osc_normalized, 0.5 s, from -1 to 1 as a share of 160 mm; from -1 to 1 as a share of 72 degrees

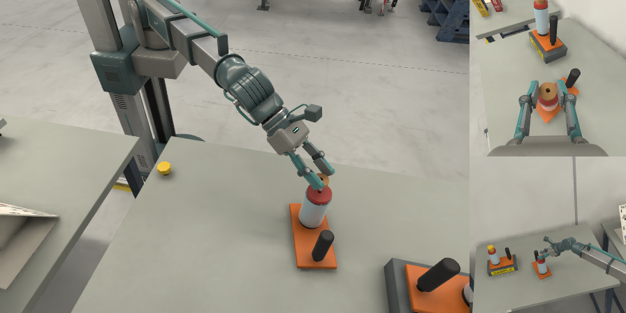R 693 -645 181, 74 -38 -56, -45 -89 0, 33. Camera 603 -1052 644, -16 66 -73, 97 22 0

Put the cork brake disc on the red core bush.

[0.009, -0.008, -0.108, 0.000, 0.000, 0.000, 0.50]
